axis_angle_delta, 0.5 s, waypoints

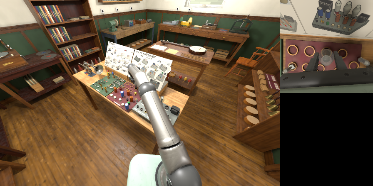R 763 257 82, 24 -11 -97, -40 -92 0, 40. Head 5 46. Camera 13 156 718, 70 6 -72, 8 -100 0

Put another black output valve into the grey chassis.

position: -0.5 -0.1 4.1; rotation: 0.03 -0.02 1.00 1.5; gripper: 3.2
head: -0.1 0.0
